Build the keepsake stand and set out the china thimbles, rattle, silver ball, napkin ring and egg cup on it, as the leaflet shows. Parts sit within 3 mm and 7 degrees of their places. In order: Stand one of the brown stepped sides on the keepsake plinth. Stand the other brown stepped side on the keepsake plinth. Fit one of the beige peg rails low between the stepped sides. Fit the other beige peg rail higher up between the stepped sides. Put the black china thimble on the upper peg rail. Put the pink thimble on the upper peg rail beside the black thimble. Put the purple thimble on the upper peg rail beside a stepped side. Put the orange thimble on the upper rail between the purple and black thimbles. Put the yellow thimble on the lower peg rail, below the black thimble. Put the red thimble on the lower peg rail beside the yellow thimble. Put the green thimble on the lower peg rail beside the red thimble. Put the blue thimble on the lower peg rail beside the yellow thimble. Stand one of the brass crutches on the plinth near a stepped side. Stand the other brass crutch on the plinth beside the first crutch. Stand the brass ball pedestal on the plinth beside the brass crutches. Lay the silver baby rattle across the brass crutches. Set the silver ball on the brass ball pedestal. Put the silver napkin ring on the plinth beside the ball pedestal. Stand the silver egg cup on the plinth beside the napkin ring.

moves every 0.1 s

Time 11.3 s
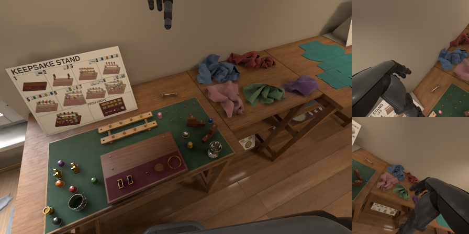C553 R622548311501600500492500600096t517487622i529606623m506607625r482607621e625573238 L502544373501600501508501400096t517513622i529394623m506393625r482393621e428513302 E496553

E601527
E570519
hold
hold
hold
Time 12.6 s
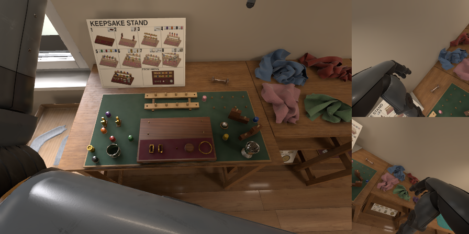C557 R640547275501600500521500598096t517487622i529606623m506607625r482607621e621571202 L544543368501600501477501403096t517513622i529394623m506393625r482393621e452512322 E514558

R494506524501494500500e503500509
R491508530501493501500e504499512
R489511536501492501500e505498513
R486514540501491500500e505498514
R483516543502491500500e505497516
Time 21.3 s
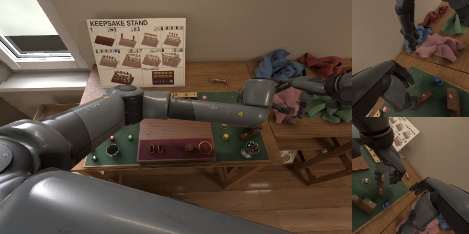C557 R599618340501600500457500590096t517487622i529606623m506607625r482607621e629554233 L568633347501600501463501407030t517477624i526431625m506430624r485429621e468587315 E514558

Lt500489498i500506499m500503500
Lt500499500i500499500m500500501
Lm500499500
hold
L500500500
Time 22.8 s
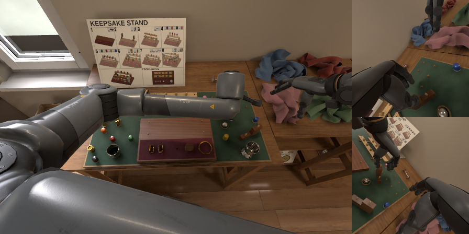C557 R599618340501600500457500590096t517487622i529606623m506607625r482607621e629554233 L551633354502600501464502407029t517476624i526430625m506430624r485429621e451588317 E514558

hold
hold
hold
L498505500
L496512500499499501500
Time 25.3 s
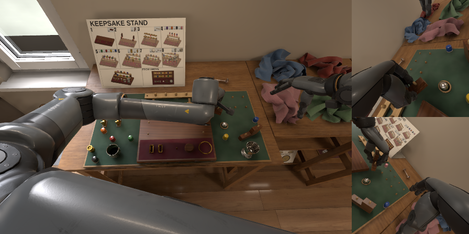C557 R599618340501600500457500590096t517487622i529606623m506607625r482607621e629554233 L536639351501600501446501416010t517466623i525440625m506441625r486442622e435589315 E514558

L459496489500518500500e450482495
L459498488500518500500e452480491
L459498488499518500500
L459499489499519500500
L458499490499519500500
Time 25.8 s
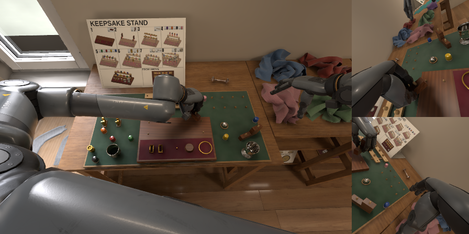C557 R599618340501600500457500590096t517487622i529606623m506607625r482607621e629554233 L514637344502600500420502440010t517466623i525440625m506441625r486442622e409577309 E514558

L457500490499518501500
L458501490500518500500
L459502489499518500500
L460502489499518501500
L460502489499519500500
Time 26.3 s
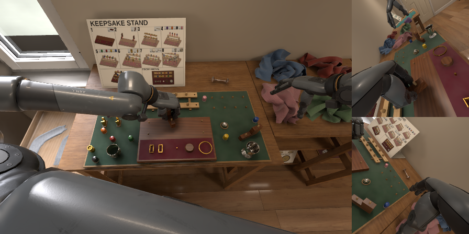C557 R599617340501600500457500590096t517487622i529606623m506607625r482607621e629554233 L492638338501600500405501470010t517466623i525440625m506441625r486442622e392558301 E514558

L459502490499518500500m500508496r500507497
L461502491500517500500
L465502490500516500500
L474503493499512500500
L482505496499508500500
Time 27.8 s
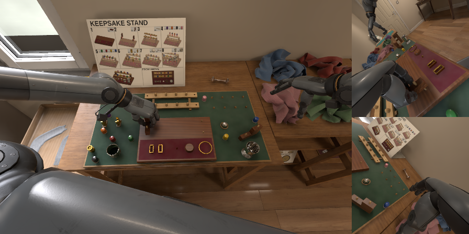C557 R599618340501600500457500590096t517487622i529606623m506607625r482607621e629554233 L473642332504600500400504505010t517467623i525440625m506441624r487443621e387544293 E514558

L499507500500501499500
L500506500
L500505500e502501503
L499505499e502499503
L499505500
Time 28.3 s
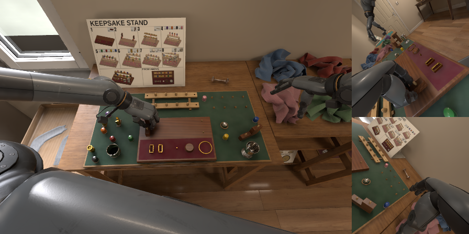C557 R599617340501600500457500590096t517487622i529606623m506607625r482607621e629554233 L473645332504600500400504505010t517467623i525440625m506441624r487443621e387545295 E514558

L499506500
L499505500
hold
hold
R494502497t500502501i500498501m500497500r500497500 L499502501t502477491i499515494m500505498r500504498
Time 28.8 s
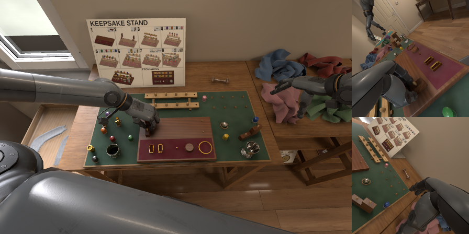C557 R599618340501600500457500591096t517487622i529606623m506607625r482607621e628554233 L473646332504600500400504505010t517467623i525440625m506441624r487443621e387546295 E514558

R486505493t500508502i499492501m500492500r501492500 Lt501492498i500505499m500502500r500502499
R478509488t500511501i499489501m500488500r501488500 Lt500501500i500499500m500499500r500499500
R472512484t500511501i499488500m500488500r501488500 Lt500501500i500499500m500499500r500499500
R465516481t500512500i499489500m500488500r501488500 Lt500502500i500498500m500498500r500498500
R462519479t500512500i499488500m500488500r501488500 L500500500t500502500i500498500m500498500r500498500
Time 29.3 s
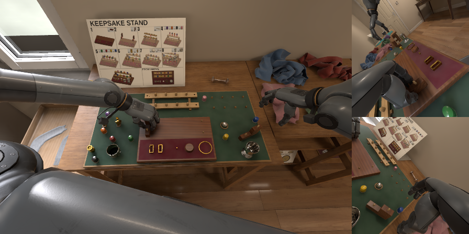C557 R584624332501600500458500591068t517504624i527588625m506589625r484589621e629556230 L473646332504600500400504505015t518469623i525437625m506438625r486440621e388546295 E514558

R465520480t500511500i499488500m500488500r501488500 Lt500505500i500495500m500495500r500495499
R473518485t500511500i499488500m500488500r501488500 L500497500t499506500i501494499m500493500r499491500
R485517491t500510500i499488500m500488500r501488500 L500490500i500496499m500495500r499492500
R494515497t500509500i500495500m500495500r500495500 L501481500
R499509499t500508500i500495500m500495500r500495500 L500470502
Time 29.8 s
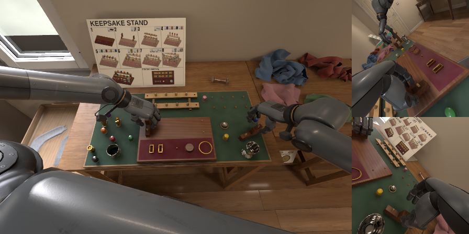C557 R574633326501600500457500591037t517519624i526573625m506574625r485573621e627564228 L473640332504600500400504505027t517475623i526431624m506432625r485431621e387544294 E514558

Rt500502499i500497499m500498499 L500461504500498500500t500502500i500498500m500498500r500498500
Rt501511497i499490498m500494499 L501459511500492500500t500505500i500495500m500494500r500495500
R500500500t499500500i500499500m500500501 L501464518500487500500t500505500
Rt500508499i500497500m500499500 L503475524500484500500
Rt499497501i500504501m500501500 L505487526499482500500
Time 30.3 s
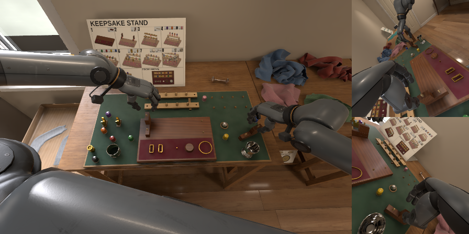C557 R574633326501600500457500590024t517527623i525567624m506570624r485570621e627564228 L474623341504600501401504484037t517480623i526426624m506426625r485426621e385535289 E514558

L504495526499481500500
Rt500496501 L503498525500480500500
L504500524501480500500
L504502522500481500500
L503504521500481500500
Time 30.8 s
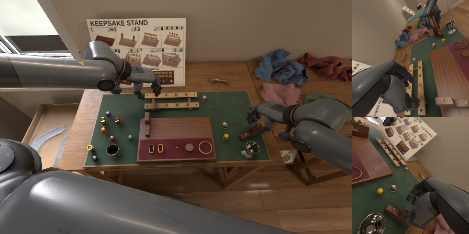C557 R574633326501600500457500590030t517523624i526570625m506570624r485570621e627564228 L475622355503600501414503450038t517480623i526426624m506426625r485426621e386539292 E514558

L502505521500481501500
L502505520500481501500
L503505519501480500500
L503506517501480500500
L504506516500481500500e507515511
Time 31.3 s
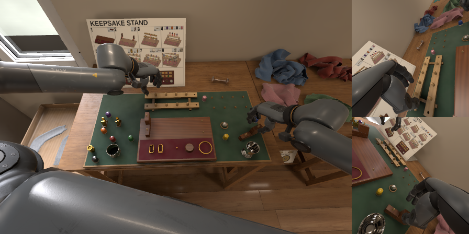C557 R574633326501600500457500590030t517523624i526570625m506570624r485570621e627564228 L476625366502600501438502422038t517480623i526426624m506426625r485426621e389547297 E514558

L504506516500481500500e509514512
L504507515500481500500
L503507514500481500500
L502507513500481500500
L503506512500481500500
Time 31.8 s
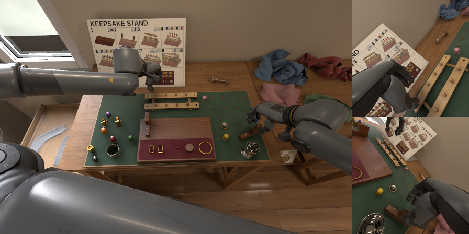C557 R574634326501600500457500590030t517523624i526570625m506570624r485570621e627565228 L478629374501600501469501405038t517480623i526426624m506426625r485426621e394556303 E514558

L503508511500481500500
L503509510500481500500
L503509508500482500500
L503509506500485501500
L502509504500489501500
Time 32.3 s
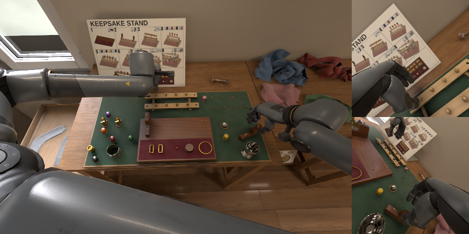C557 R574634326501600500457500590030t517523624i526570625m506570624r485570621e627565228 L479634378501600501501501400038t517480623i526426624m506426625r485426621e401565308 E514558

L501505502
Le501498502
L500500500500500500500
hold
hold
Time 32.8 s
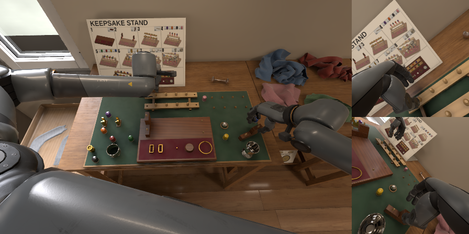C557 R574633326501600500457500590030t517523624i526570625m506570624r485570621e627564228 L479634379501600501504501400038t517480623i526426624m506426625r485426621e402565309 E514558

R500505500501500500500
R501511500
R501519499
R500524499
R500528499
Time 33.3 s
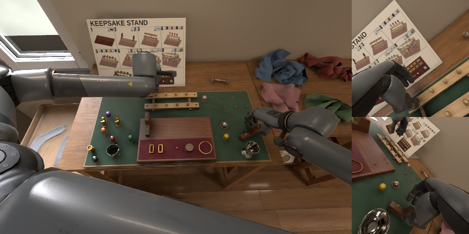C557 R575642326501600501457499590030t517523624i526570625m506570624r485570621e626569228 L479634379501600501504501400038t517480623i526426624m506426625r485426621e402565309 E514558

R500529499t500503500i500497500m500498500r500497500
R499522500t500505500i500495500m500496500r500495500
R499513501t500505500m500496500r500494500
R500506500t500504500i500495500m500496500r500494500
Rt500504500i500495500m500496500r500494500
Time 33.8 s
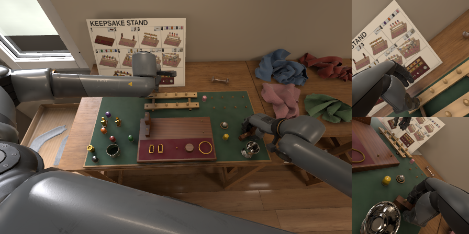C557 R574651326501600501457499590018t517529624i525564625m506565624r486563621e624576228 L479634379501600501504501400038t517480623i526426624m506426625r485426621e402565309 E514558

Rt500504500i500495500m500496500r501494500
Rt500504500i500495500m500496500r501494500
Rt500499500i500499500m500496500r500497500
Rm500496500r500500499
R500499500m500495500
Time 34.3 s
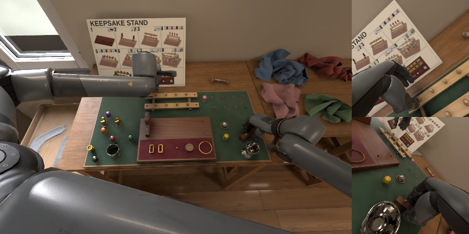C557 R574651326501600501457499590014t517529624i525561625m506559625r486559621e624576228 L479634379501600501504501400038t517480623i526426624m506426625r485426621e402565309 E514558

R500492500m500495500
R500483500t500509498i500495499m500499499r500499500
R496477501500496500500t502522493i499489496m500497497r500498499
R490475502500492500500t503532487i499483493m500494496r500497499
R483480503500488500500t504532487i499482493m500491496r500496499
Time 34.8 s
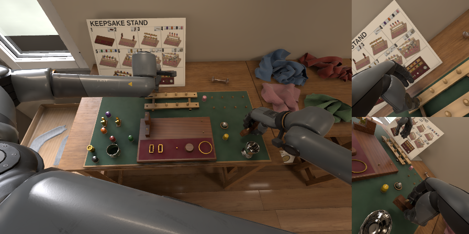C557 R572641327501600502450499587010t516532623i525559625m506559624r486558620e626570229 L479634379501600501504501400038t517480623i526426624m506426625r485426621e402565309 E514558

R477487503500484500500r500497499
R475492504500483500500t505530487i499482492r500496499
R476495505499482500500
R477497505499482500500m500490495
R477498505500482500500
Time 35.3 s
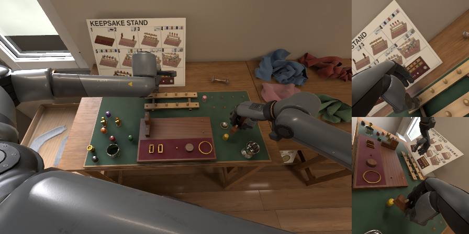C557 R559638329501600501425500566010t516533623i525560625m506559624r486558621e625569240 L479634379501600501504501400038t517480623i526426624m506426625r485426621e402565309 E514558

R476498504500482501500
R476498504500483501500
R476499504500483500500
R477500505500482500500
R477500505500482500500
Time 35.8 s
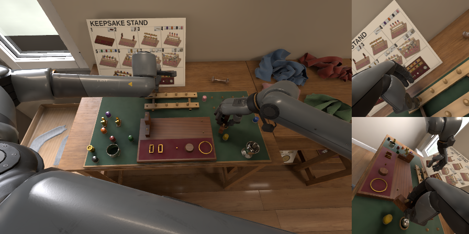C557 R546637331500600501407499537010t517533623i525560625m506559624r486558621e621573252 L479634379501600501504501400038t517480623i526426624m506426625r485426621e402565309 E514558

R477500504500482500500
R477500503500482500500
R477500503500483500500e486503525
R476501504500483500500
R476502504500483500500
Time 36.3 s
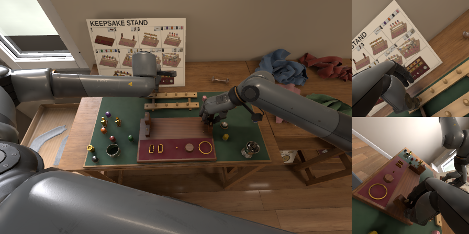C557 R533638333500600501400500504010t517533623i525560625m506559624r486558621e613575266 L479634379501600501504501400038t517480623i526426624m506426625r485426621e402565309 E514558

R481504502500487500500r500495498
R487505501500491500500
R494503500500495500500
hold
hold
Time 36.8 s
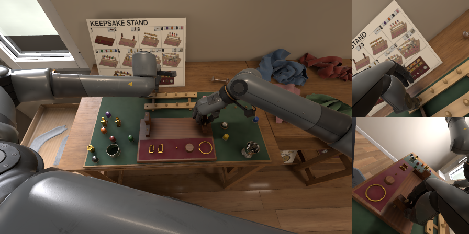C557 R528640334500600501400500492010t517533623i525560625m506559624r486557621e608577272 L479634379501600501504501400038t517480623i526426624m506426625r485426621e402565309 E514558

R500504500504498501500
R499507499507496501500
R499507498507496501500
R500505498505498501500
hold
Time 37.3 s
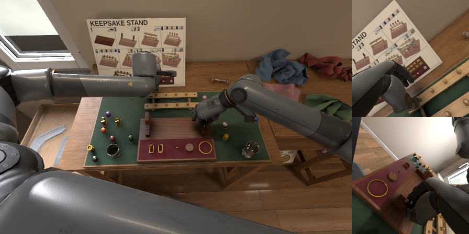C557 R528642334498599510401499487010t517533623i525560625m506559624r486557621e609579269 L479634379501600501504501400038t517480623i526426624m506426625r485426621e402565309 E514558

hold
R500500500500499500500
hold
hold
R499502500501500501500
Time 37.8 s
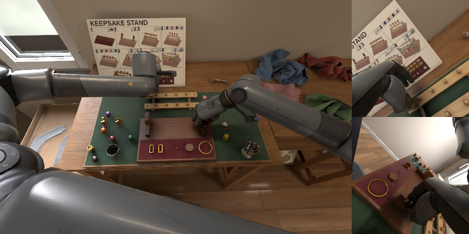C557 R528643334497599510401499486010t517533623i525560625m506559624r486557621e609579269 L479634379501600501504501400038t517480623i526426624m506426625r485426621e402565309 E514558

R499505499
R500506499501500500500
R500506499
R500505500
R500505500
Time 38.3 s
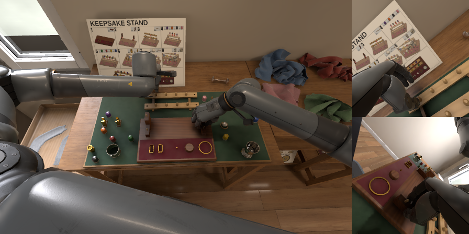C557 R528646334497599512401499486010t517533623i525560625m506559624r487557620e609580269 L479634379501600501504501400038t517480623i526426624m506426625r485426621e402565309 E514558

R500502500
hold
R500500500
hold
Rt504523492i499486495m500493497r500497499
R500501500t501508498i500495499m500498499r500499500
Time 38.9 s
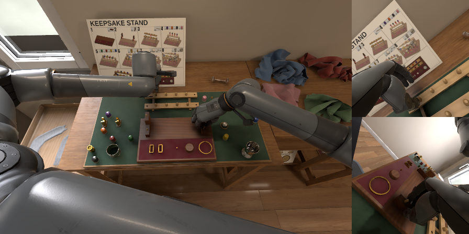C557 R528646334497599512401498486010t517532623i525560625m506559624r487557620e609581269 L479634379501600501504501400038t517480623i526426624m506426625r485426621e402565309 E514558

Rt500499500i500501500m500501500r500501500
Rt500499500i500501500m500501500r500501500
R500501500t500499500i500502500m500502500r500502500
R500500500t500499500i500502500m500502500r500503500
R500499500t500495500i501505500m500506500r499508500
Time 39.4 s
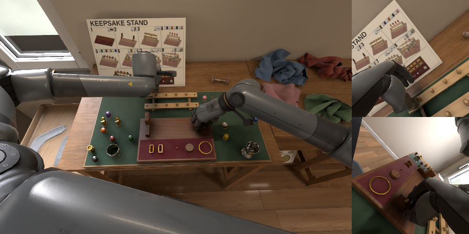C557 R528646334497599512401499486016t517529624i525563625m506562624r486560621e609581269 L479634379501600501504501400038t517480623i526426624m506426625r485426621e402565309 E514558

Rt500493499i501506499m500507500r499509500
R499497500t500496500i500505500
R499491500
R500482500
R501469500500501500500
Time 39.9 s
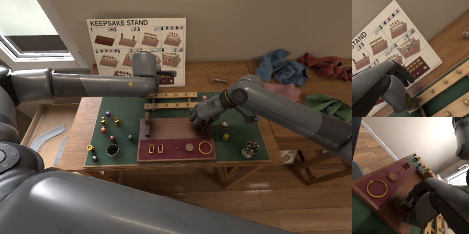C557 R528640333497599512401499486027t517524624i526569625m506568624r485568621e609579269 L479634379501600501504501400038t517480623i526426624m506426625r485426621e402565309 E514558

R501458502500503500500t500498500i500502500m500503500r500503500e509481502
R502456507499508500500t500495500i500505500m500506500r499506500e508480503
R505461513499513500500e506483502
R508472517499516500500
R509483519499518500500
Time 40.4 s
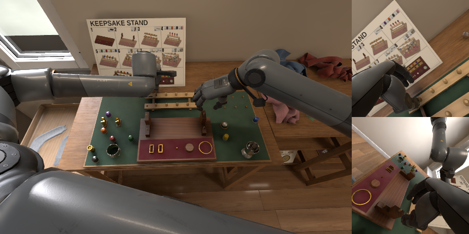C557 R530621340499599511400499507037t517520624i526574625m506574624r485574621e613570269 L479634379501600501504501400038t517480623i526426624m506426625r485426621e402565309 E514558

R510491520498519500500
R510495520499519501500 L501500500
R508497519499519501500 L505502500
R508499518499520500500 L511504499
R508500518499520500500 L518506500
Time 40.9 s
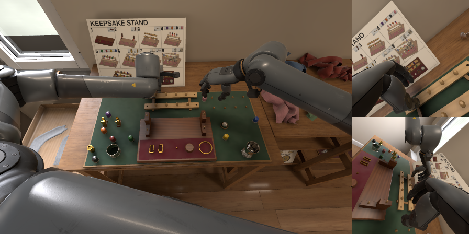C557 R535618350502600508410499543037t517520624i526574625m506574624r485574621e613570270 L482636378501600501504501400038t517480623i526426624m506426625r485426621e404567310 E514558

R509500518499519500500 L523508501
R509500519499519501500 L525510501
R510501519500519501500 L523511500
R509502518500519500500 L517510500
R508502518499519500500 L509508500
